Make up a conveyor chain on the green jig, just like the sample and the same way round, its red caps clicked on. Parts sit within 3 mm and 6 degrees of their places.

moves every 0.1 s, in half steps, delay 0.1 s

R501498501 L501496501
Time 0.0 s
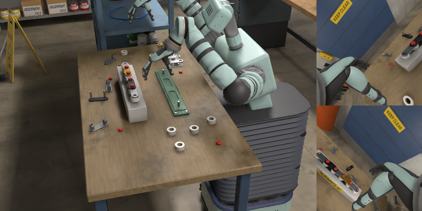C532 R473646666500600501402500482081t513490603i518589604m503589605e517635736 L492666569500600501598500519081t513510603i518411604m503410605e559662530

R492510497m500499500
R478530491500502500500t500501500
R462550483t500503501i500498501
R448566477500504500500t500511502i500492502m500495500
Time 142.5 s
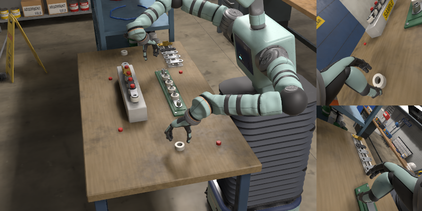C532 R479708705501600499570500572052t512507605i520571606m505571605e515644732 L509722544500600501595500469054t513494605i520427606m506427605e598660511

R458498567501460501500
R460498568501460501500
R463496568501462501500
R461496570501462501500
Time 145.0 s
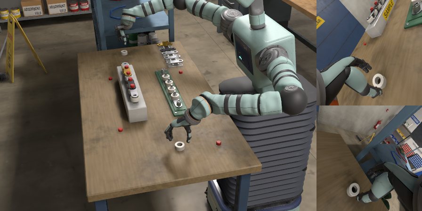C532 R438712767501600500455500589055t512506605i520573606m505573605e523651748 L509722544500600501595500469054t513494605i520427606m506427605e598660511

L501522501t500499500m500502500
L501528501t500499500i500501500m500501500
L503522500t500493500i500504500m500504500
L503514500t500501500i500499500m500501500
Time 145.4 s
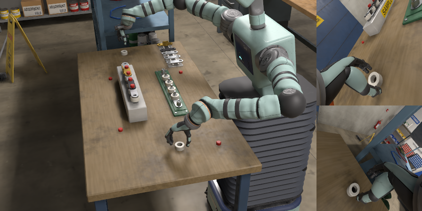C532 R438712767501600500455500589055t512506605i520573606m505573605e523651748 L509728544500600501595500469050t513492605i520429606m506430605e598663510

L503506500t500494499i500503499m500504499
Lt500502500i500501500m500499500
Li500501500
Lt500498500i500502500m500502500
Lt500496500i500505500m500505500
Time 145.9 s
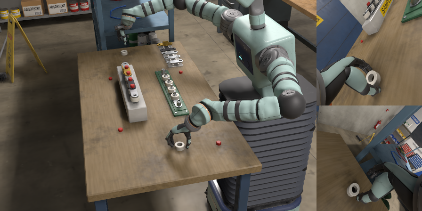C532 R438712767501600500455500589055t512506605i520573606m505573605e523651748 L510729544500600501595500469046t513490605i520431605m506431605e598664510

hold
Lt500495500i500505500m500505500
Lt500495500i500505500m500505500
Li500505500m500505500
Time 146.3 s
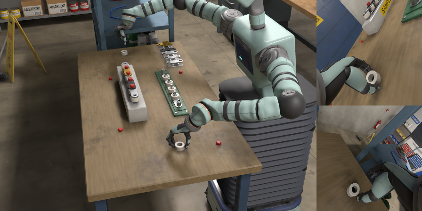C532 R438712767501600500455500589055t512506605i520573606m505573605e523651748 L509729544500600501595500469035t513485605i520437605m506437605e598664510

Lt500501500i500505500m500499500
Lt500494498i500502499m500502499
Lt501486497i500504499m500505498
Lt501483496i499505498m500507498
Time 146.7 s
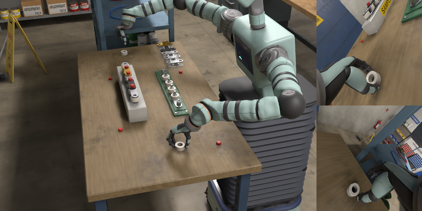C532 R438712767501600500455500589055t512506605i520573606m505573605e523651748 L509729544500600501595500469033t513484604i520439605m506438605e598664510

Lt501488498i499505499m500505499
L503494503m499506499
L502480517499502499500t501488498i499506499
L502466540499504499500m500507498
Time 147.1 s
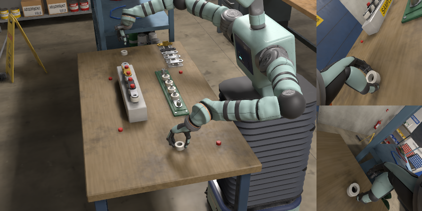C532 R438712767501600500455500589055t512506605i520573606m505573605e523651748 L510728544500600501595500469031t513483604i520439605m505438605e598664510

L504460571499508496500
L504462595499510493500t501486497i500507499m500507498
R503498500 L504468603497512491500t501485497m500508498
L505474605496512493500t501484497i499508499
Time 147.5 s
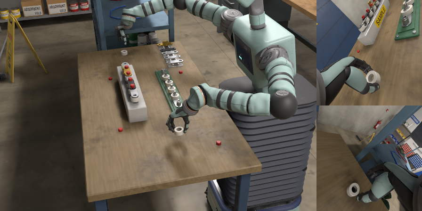C532 R438712767501600500455500589055t512506605i520573606m505573605e523651748 L510721561504600500593496463031t513483604i520439605m505439605e591665511

L505476608497512494500t501484496
L504476609499512493500
L504478603499512493500
L506480596497510494500
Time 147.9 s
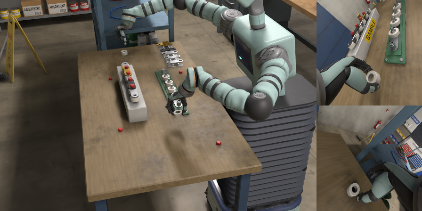C532 R438712767501600500455500589055t512506605i520573606m505573605e523651748 L510716585509599496589490455031t513482604i520439606m506439605e574669516

L506484585497510494500
L503488574499508496500
L502492564499506496500
L505496555497506497500
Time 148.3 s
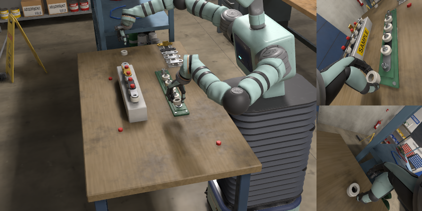C532 R438712767501600500455500589055t512506605i520573606m505573605e523651748 L510714603513599493585485449031t513482604i520439606m506439605e558669526

L506500544499506499500
L505502534
L504506521500502500500
L504506510500502500500
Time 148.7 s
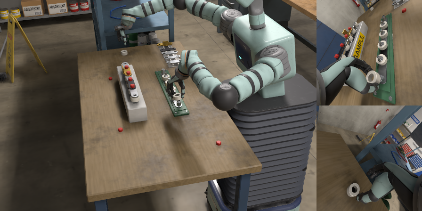C532 R438712767501600500455500589055t512506605i520573606m505573605e523651748 L510714612515599492583483447031t513482604i520439606m506438605e550670534

L503502503
hold
hold
L503498497
L504502499501500501500
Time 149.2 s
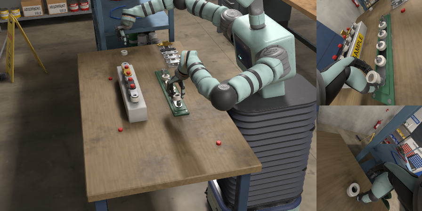C532 R438712767501600500455500589055t512506605i520573606m505573605e523651748 L510715613515599491582483446031t513482604i520439606m506438605e548670535

L504506499
L504508499501500504500
L504508499501500504500
L504508499503500503500
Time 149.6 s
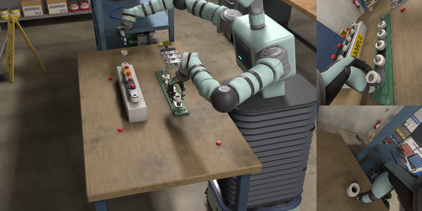C532 R438712767501600500455500589055t512506605i520573606m505573605e523651748 L511717613513599492583485446031t513482604i520439606m506438605e549672534

L503508500
L501506499
L501502499
L504500499
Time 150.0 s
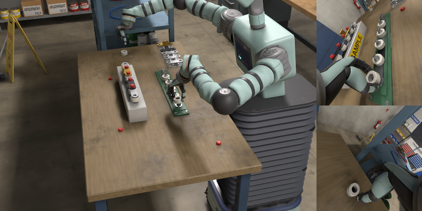C532 R438712767501600500455500589055t512506605i520573606m505573605e523651748 L511719613512599493583486446031t513482604i520440606m506439605e550674534

L506502497
L507502496500500503500
L507500496504500507500
L507500496508500512500
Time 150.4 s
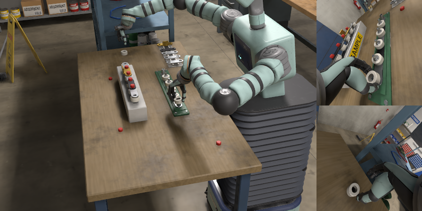C532 R438713767501600500455500589055t512506605i520573606m505573605e523651748 L511720613510599494583488446031t513482604i520439606m506438605e550674534

L507502496511500517500
L506506497511500517500
L506508497508500512500
L503508497505500506500
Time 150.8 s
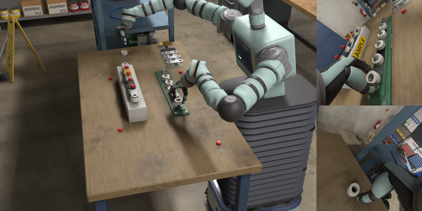C532 R438712767501600500455500589055t512506605i520573606m505573605e523651748 L512721613499600501584501445031t513482604i520439606m506438605e555679530

L501508499
L503508500
L503506500
Lt501485497i499508498m499509497
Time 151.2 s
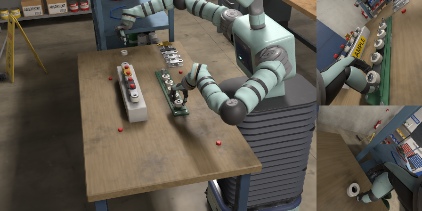C532 R438712767501600500455500589055t512506605i520573606m505573605e523651748 L512724613498600502584503445031t513482604i520439606m506438605e556682529

hold
hold
Lt500492499i500504499m500504499
Lt500499500i500499500m501500500
L503500497t500501500m501499500
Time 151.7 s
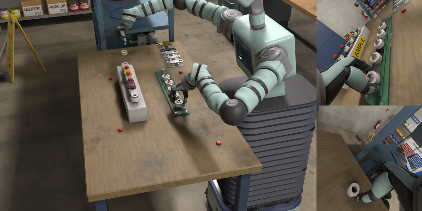C532 R438712767501600500455500589055t512506605i520573606m505573605e523651748 L512724613498600502584503445031t513483604i520440605m505439605e556682529

Lt500501500i500498500m500498500
Lt500502500i500498500m500498500
Lt500502500i500497500m500497500
Lt500508500i500492500m500492500
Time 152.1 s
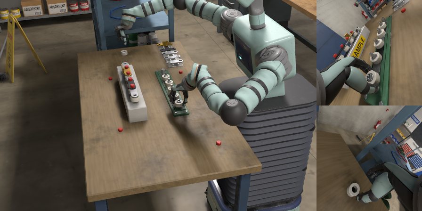C532 R438712767501600500455500589055t512506605i520573606m505573605e523651748 L512724613498600502584503445036t513485605i520437605m505436605e557683529

Lt500507500m500494500
hold
hold
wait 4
R503508497500508500500 L501492499
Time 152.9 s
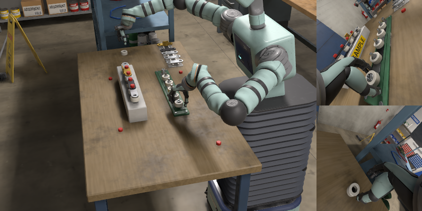C532 R438712767501600500455500589055t512506605i520573606m505573605e523651748 L512724613498600502584503445050t513492605i520430605m505430605e557683529

R502520496500520500500 L501486499
R502528496500528500500 L501472499
R503530497500530500500 L500456497
R503524497501524501500 L484446483
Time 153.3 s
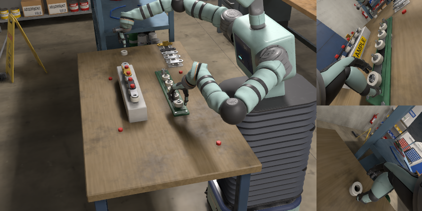C532 R438717767501600500467501595055t512506605i520573606m505573605e520654745 L512721613498600502584503445050t513492605i520430605m505430605e556680529

R503516497501516501500 L466440466
L455436458499500499500
L450438456497500497500
L456446459
